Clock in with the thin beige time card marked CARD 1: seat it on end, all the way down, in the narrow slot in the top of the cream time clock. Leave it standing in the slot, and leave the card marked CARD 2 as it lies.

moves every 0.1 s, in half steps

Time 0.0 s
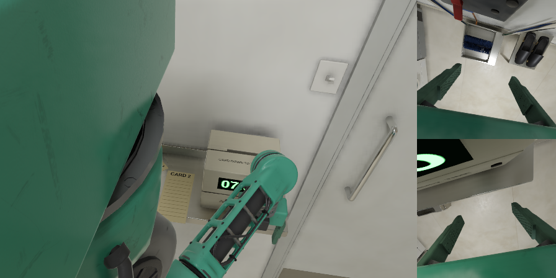C542 R545682358500600500599500488104e488627283 L345684387499600500599501489104e363630297

hold
B500505500
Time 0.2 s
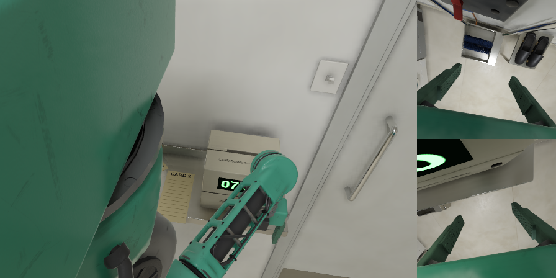C542 R545682358500600500599500488104e488627283 L345684387499600500599501489104e363630297

B499517500
B497534500
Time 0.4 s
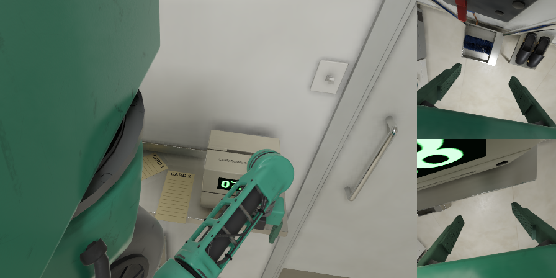C542 R541682358500600500599500488104e485627283 L341684388499600500599501489104e360630297

B496547500
B496553500
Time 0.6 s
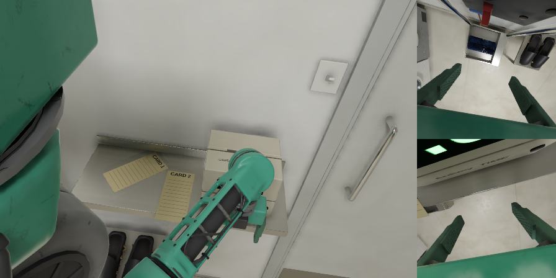C542 R530682358499600500599501488104e476627283 L330684388499600500599501489104e351630297

B496553500
B496545500
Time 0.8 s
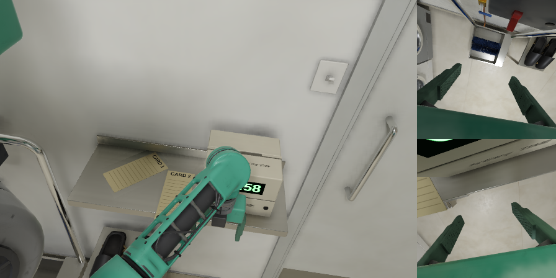C542 R519682359499600500599501488104e464627284 L318684388499600500599501489104e339630298

B497531500
B499513500
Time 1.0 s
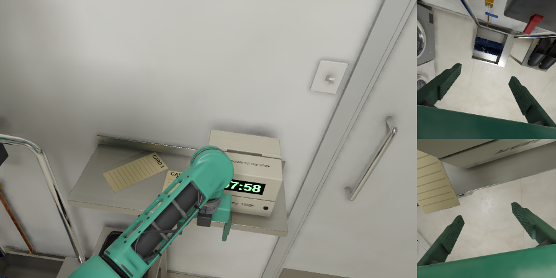C542 R512682358499600500599501488104e457627284 L312684388499600500599501489104e332630298

hold
hold
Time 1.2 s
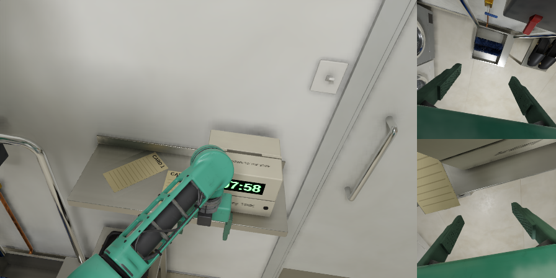C542 R514682359500600500599500488104e456627284 L313684388499600500599501489104e331630298

hold
hold
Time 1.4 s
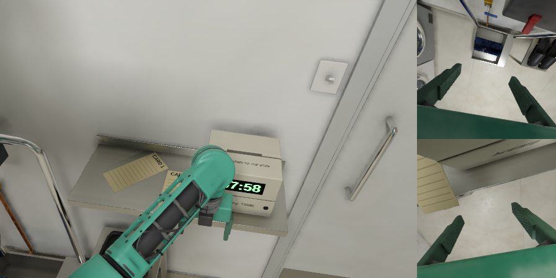C542 R514682359500600500599500488104e456627284 L313684388499600500599501489104e331630298

hold
R479490501502500499460
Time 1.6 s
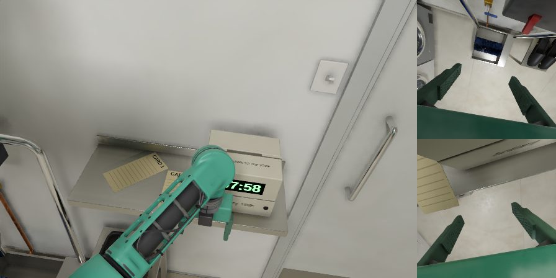C542 R513682359500600500599500488104e457627284 L313684388499600500599501489104e331630298

R454480505503502501460
R428474516504502500460
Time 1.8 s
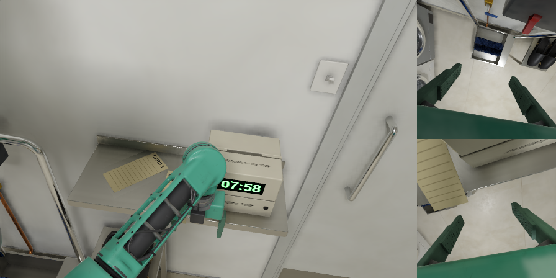C542 R507679359500600501599500487104e455627282 L313684388499600500599501489104e331630298

R418472532506502499500
R413474546507504500500
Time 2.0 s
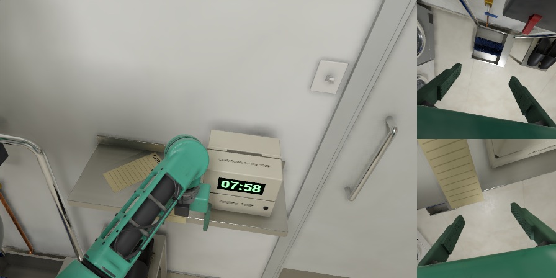C542 R498676363501600503599500487096e452627279 L313684388499600500599501489104e331630298

R416478559507504500460
R427484571507502500460
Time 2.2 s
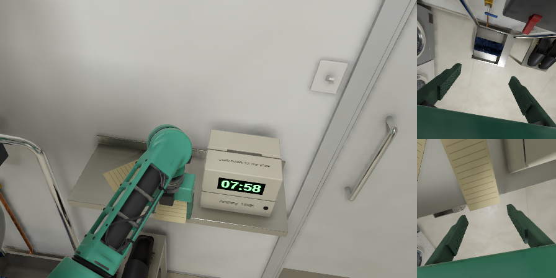C542 R490674370501600506599500485079e452627279 L313684388499600500599501489104e331630298

R433490581507502500462
R443498587506504501500
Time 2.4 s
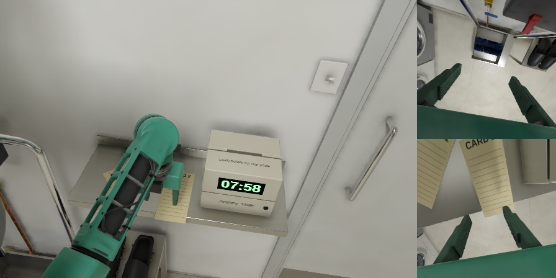C542 R483673378501600508599500484064e453627283 L313684388499600500599501489104e331630298

R451502589507504500500
R461506592507502500500
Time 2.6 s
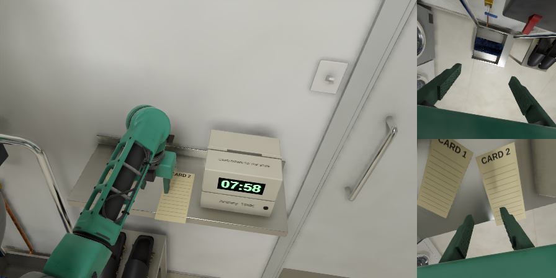C542 R478674388502599510599500483050e454627289 L313684388499600500599501489104e331630298

R467510595507502500500
R476516597507504500500
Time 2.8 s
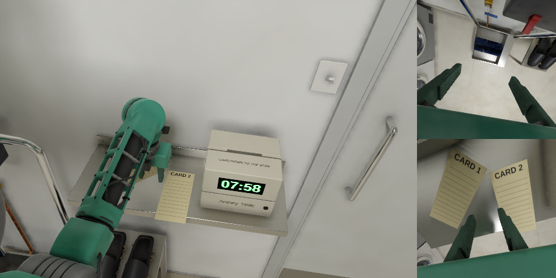C542 R475675398502599512598500482045e455626296 L313684388499600500599501489104e331630298

R479520595509504499500
R482520584
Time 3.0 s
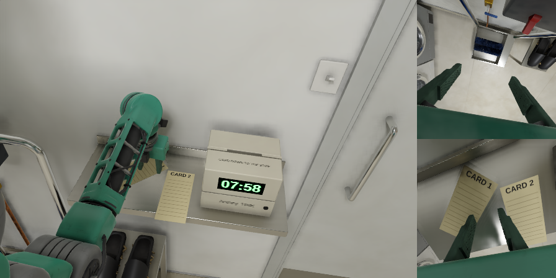C542 R472677408502599514598501481045e455624304 L313684388499600500599501489104e331630298

R487516567506502499500
R493514546
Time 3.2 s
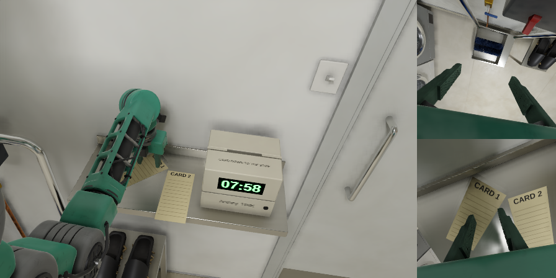C542 R471679414503599516598500480045e455623309 L313684388499600500599501489104e331630298

R498510527
R502506511
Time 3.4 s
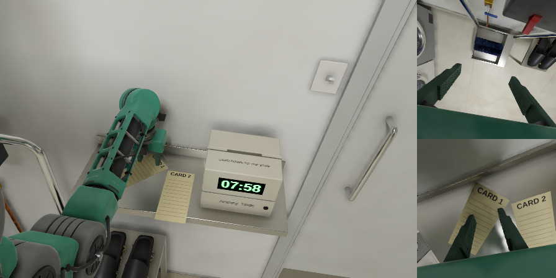C542 R471680416503599516598500480045e456622312 L313684388499600500599501489104e331630298

R502502503
hold
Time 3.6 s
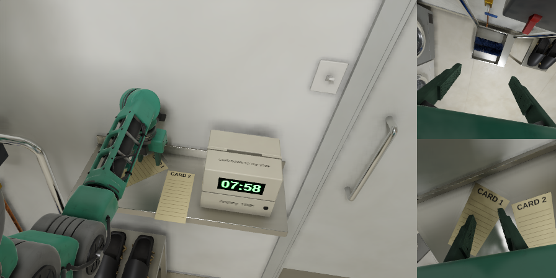C542 R471680417503599516598501480045e456622312 L313684388499600500599501489104e331630298

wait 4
R502500499
hold
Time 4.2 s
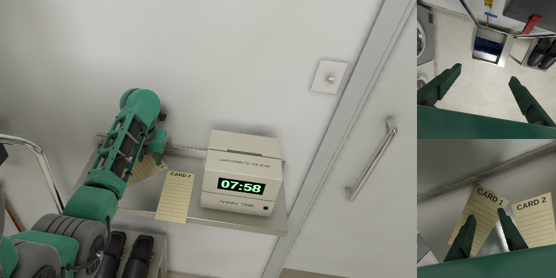C542 R471680416503599516598501480045e456622312 L313684388499600500599501489104e331630298

hold
hold
R503506505
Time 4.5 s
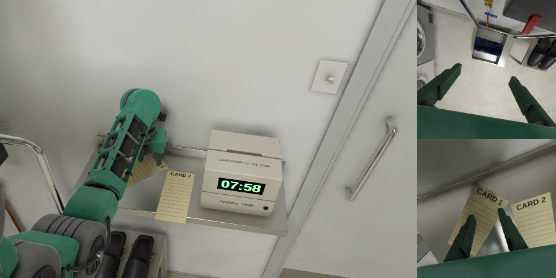C542 R471680416503599516598501480045e456622312 L313684388499600500599501489104e331630298

R506518513
R506526517
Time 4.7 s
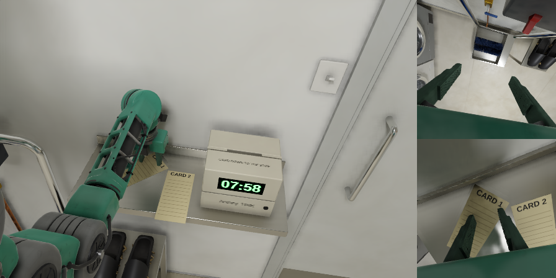C542 R472682418503599516598501480045e456621313 L313684388499600500599501489104e331630298

R506528513
R505526509
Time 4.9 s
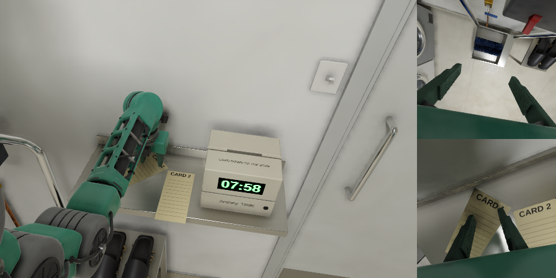C542 R472685419503599516598501480045e456620315 L313684388499600500599501489104e331630298

R503524505
R500518504
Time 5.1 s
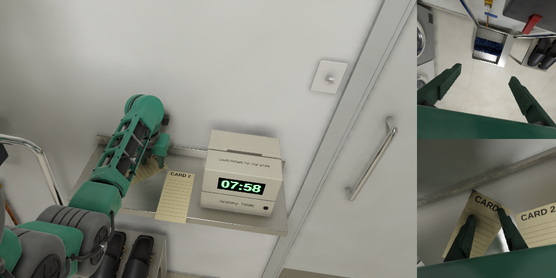C542 R473687420503599516598501480045e457620316 L313684388499600500599501489104e331630298

R500516500
R497516492500496500500
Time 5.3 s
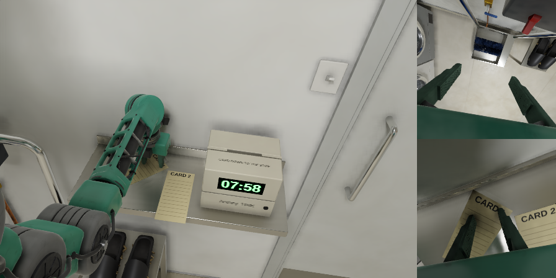C542 R473687420503599517598501480045e457620316 L313684388499600500599501489104e331630298

R493514485500490500500
R487514475500482500500
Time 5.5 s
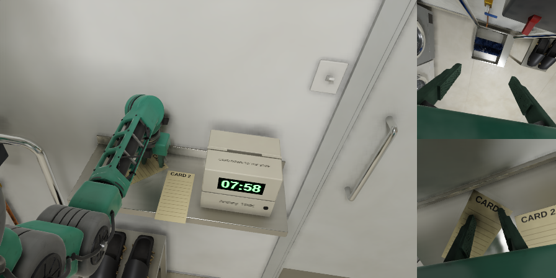C542 R473687420503598517598501483045e456621315 L313684389499600500599501489104e331630298

R482514464498474501500
R479514459497470499500
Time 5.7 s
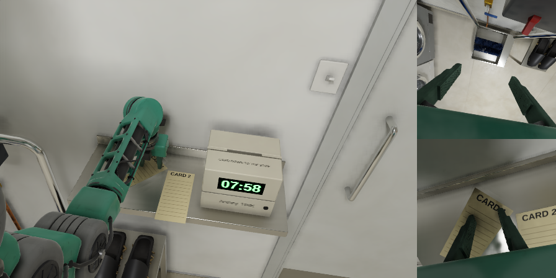C542 R471687418501598518600501491045e456622312 L313684389499600500599501489104e331630298

R478514457497468499500
R479516454498468501500
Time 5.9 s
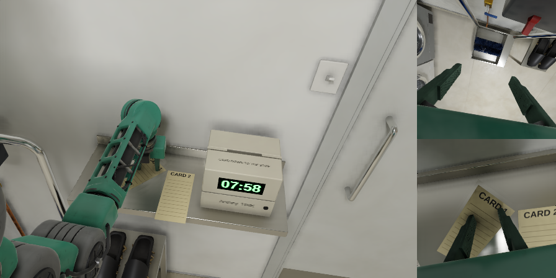C542 R469687414500598518600500502045e455623309 L313684389499600500599501489104e331630298

R479518454498468501500
R479520454497468499500
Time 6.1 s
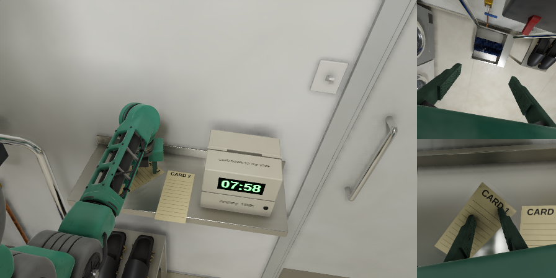C542 R467687411497598518599500514045e455625305 L313684389499600500599501489104e331630298

R477518455496466500500
R478518453496466500500
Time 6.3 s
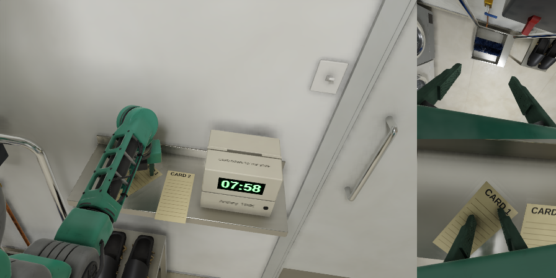C542 R465687407495598518597500525045e454626302 L313684389499600500599501489104e331630298

R479518452497468499500
R478518450497468499500
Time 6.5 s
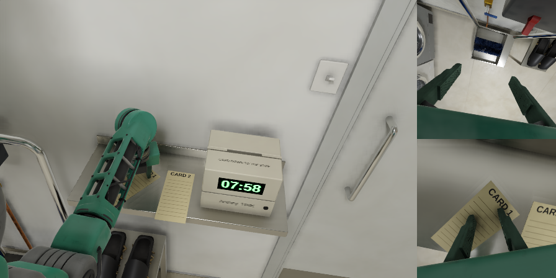C542 R463687404493598517593500536045e454627299 L313684389499600500599501489104e331630298

R478518453496466498500
R479518454496466498500
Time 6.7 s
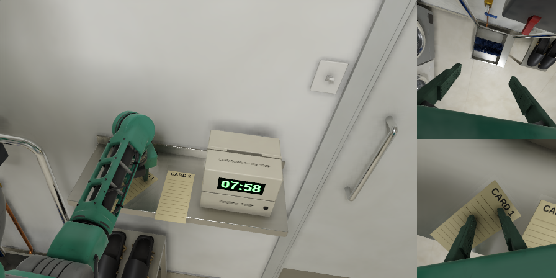C542 R461687400491598516588500547045e453627295 L313684389499600500599501489104e331630298

R478518453497466499500
R479516454497468499500
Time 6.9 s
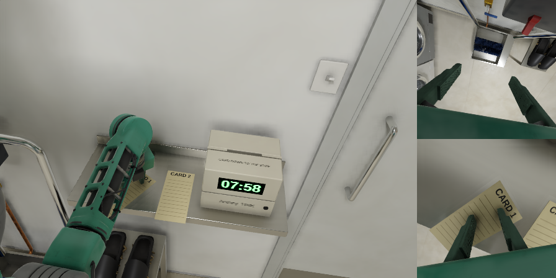C542 R459687396490598515582500557044e453628293 L313684389499600500599501489104e331630298

R478514453497468499500
R480514456496470498500
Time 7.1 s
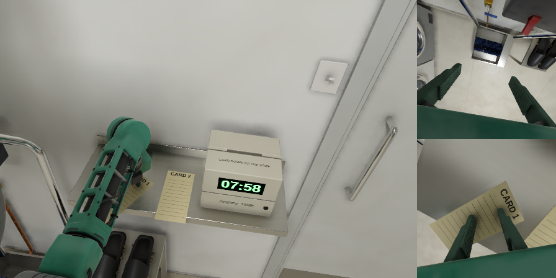C542 R457687393488598514576500565045e452628290 L313684389499600500599501489104e331630298

R484514463497474499500
R489514474497482499500
